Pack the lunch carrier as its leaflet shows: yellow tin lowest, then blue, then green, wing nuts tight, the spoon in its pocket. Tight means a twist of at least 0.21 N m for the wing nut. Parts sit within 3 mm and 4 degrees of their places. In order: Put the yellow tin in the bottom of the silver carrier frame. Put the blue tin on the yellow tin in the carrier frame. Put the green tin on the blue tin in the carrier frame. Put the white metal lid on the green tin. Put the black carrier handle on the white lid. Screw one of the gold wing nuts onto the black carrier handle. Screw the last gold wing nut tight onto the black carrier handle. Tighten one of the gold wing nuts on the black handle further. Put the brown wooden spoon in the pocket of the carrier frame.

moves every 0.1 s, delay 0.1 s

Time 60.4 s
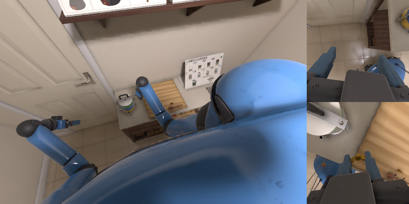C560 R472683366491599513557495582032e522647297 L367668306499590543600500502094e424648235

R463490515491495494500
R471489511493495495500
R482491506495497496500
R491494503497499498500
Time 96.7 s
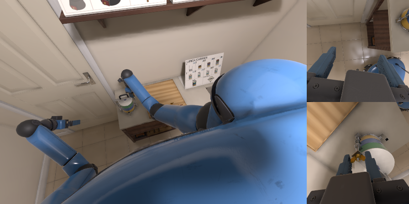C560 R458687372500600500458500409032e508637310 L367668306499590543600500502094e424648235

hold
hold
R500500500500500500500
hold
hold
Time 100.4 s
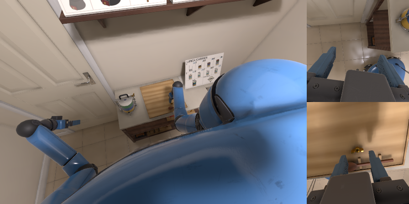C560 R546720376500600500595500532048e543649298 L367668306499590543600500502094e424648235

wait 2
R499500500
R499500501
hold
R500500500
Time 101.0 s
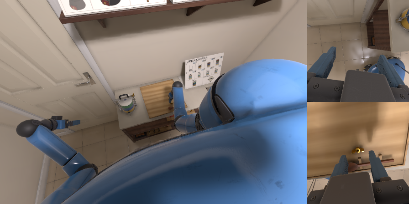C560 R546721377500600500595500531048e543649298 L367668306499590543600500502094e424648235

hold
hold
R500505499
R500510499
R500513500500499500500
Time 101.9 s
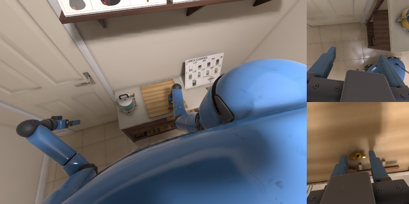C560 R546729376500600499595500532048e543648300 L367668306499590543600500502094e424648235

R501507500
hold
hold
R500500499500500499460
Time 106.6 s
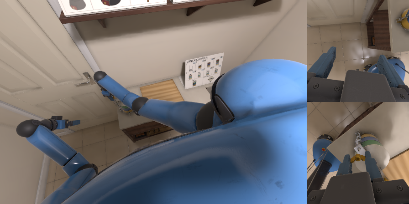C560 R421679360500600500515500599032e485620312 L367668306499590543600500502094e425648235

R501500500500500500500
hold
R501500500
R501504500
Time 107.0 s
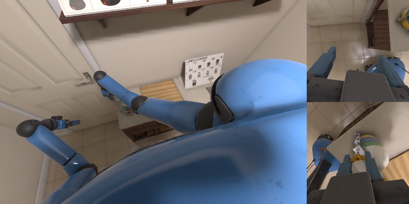C560 R421679360500600500515500599032e485620312 L367668306499590543600500502094e424648235

R501507500
R501509500
R502509500
R501508500
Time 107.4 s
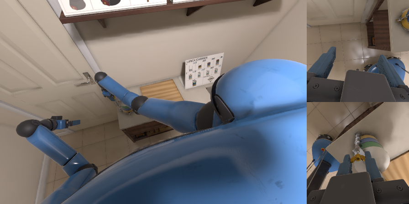C560 R422683360500600500515500599032e485620312 L367668306499590543600500502094e424648235

R500508500
R500507499
R500506500
R501503500
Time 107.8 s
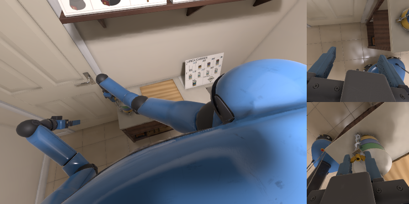C560 R422686360500600500515500599032e485619312 L367668306499590543600500502094e424648235

hold
R501499500
hold
R501499500500503500500
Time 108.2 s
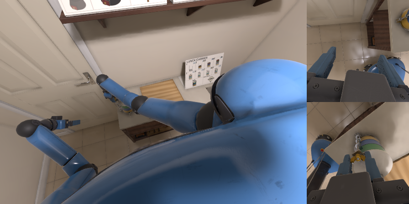C560 R422687360500600500515500599032e485620312 L367668306499590543600500502094e424648235

R501499500500520500500
R501499500500539500500
R501499500500548500500
R501499500500549500500
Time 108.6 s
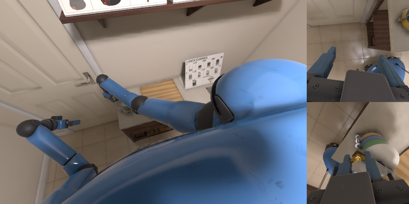C560 R422687360500600500559500581032e485619312 L367668306499590543600500502094e424648235

R501499500500549500500
R501499500500550500500
R501499500500550500500
R501499500500549500500
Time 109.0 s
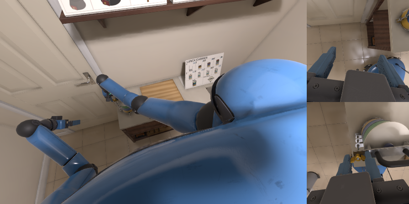C560 R422687360500600500598500520032e485619312 L367668306499590543600500502094e424648235

R501499500500549500500
R501499500500549500500
R501499500500549500500
R501499500500550500500
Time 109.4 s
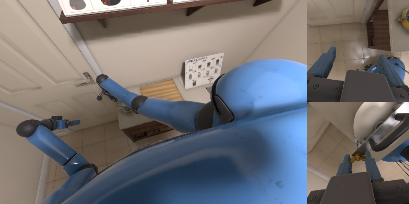C560 R422687360500600500586500450032e485619312 L367668306499590543600500502094e424648235

R501499500500550500500
R501499500500549500500
R501499500500549500500
R501499500500549500500
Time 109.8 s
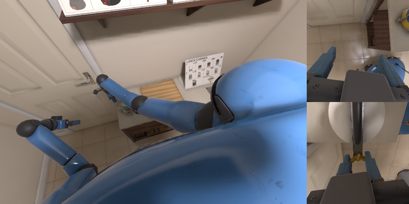C560 R422687360500600500530500405032e485619312 L367668306499590543600500502094e424648235

R501499500500550500500
R501499500500546500514
R501499500500529500508
hold
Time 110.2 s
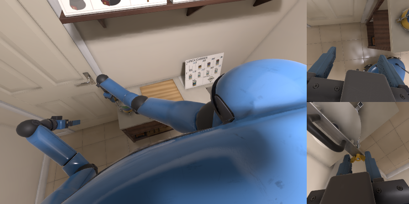C560 R422687360500600500469500405032e485619312 L367668306499590543600500502094e424648235

hold
hold
R500500500
R500500500500497500500
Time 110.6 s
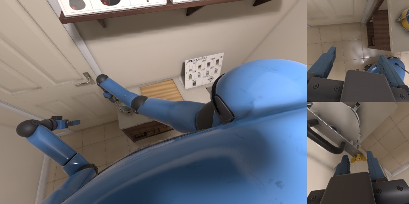C560 R422687360500600500468500405040e485619312 L367668306499590543600500502094e424648235

R499500500500479500500
R500500499500459500500
R500499499500450500500
R500499500500449500500
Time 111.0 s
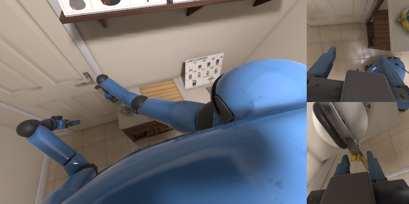C560 R422687360500600500519500402040e485619312 L367668306499590543600500502094e424648235

R500499500500448500500
R501500500500448500500
R500500499500449500500
R500500500500449500500
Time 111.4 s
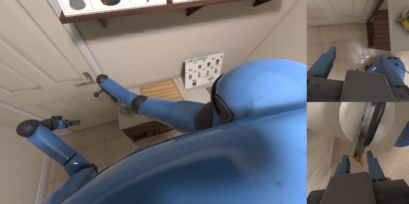C560 R422687360500600500582500443040e485619312 L367668306499590543600500502094e424648235

R500499500500449500500
R501499500500449500500
R501500500500449500500
R501500500500449500500
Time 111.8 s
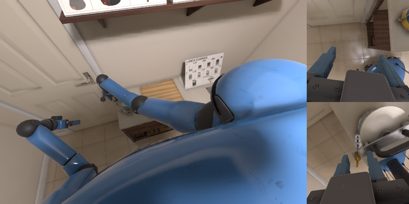C560 R422687360500600500598500517040e485619312 L367668306499590543600500502094e424648235

R500500500500449500500
R500500499500449500500
R500499499500448500500
R500499500500452500500
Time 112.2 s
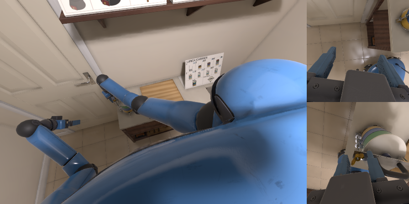C560 R422687360500600500558500582040e485620312 L367668306499590543600500502094e424648235

R500500500500470500500
hold
hold
R501499500500500500489
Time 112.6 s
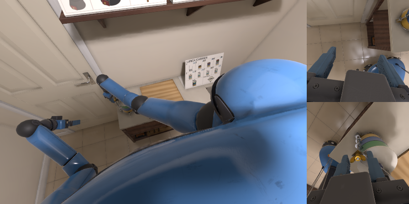C560 R422687360500600500534500594040e485619312 L367668306499590543600500502094e424648235

hold
hold
hold
R500500500
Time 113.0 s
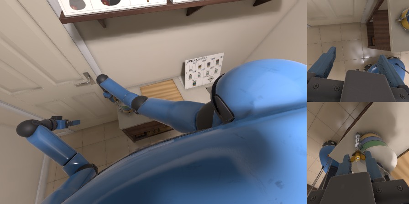C560 R422687360500600500534500594033e485620312 L367668306499590543600500502094e424648235

hold
R500500500500504500500
R500500500500522500496
R500500500500541500500
R500500500500550500500
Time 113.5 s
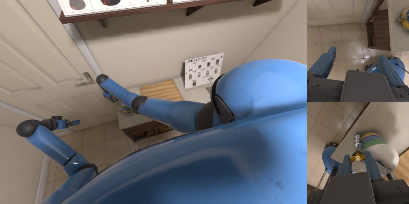C560 R422687360500600500554500584032e485620312 L367668306499590543600500502094e424648235

R500500500500551500500
R500500500500551500500
R500500500500551500500
R500500501500552500500
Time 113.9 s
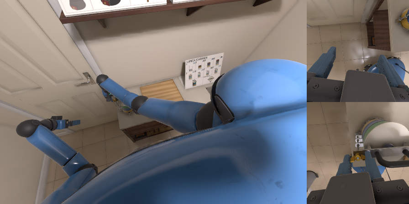C560 R422687360500600500597500522032e485620312 L367668306499590543600500502094e424648235

R501500501500552500500
R501500501500551500500
R501500501500551500500
R501500501500552500500
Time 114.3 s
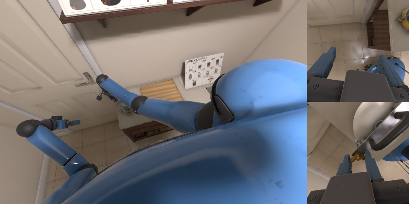C560 R422687360500600500585500447032e485620312 L367668306499590543600500502094e424648235

R501500501500552500500
R501500500500551500500
R501500500500551500500
R502500500500552500500
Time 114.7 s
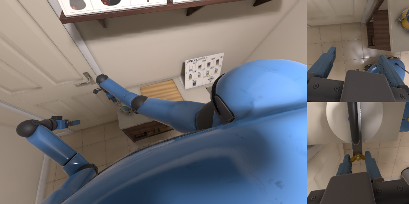C560 R421687360500600500523500403032e485619312 L367668306499590543600500502094e424648235

R502500500500548500514
R502500500500530500508
hold
hold
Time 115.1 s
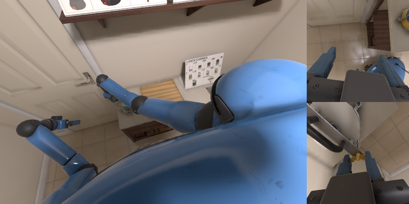C560 R422687360500600500468500405046e485620312 L367668306499590543600500502094e424648235

hold
hold
R499500500500496500500
R500500500500478500500
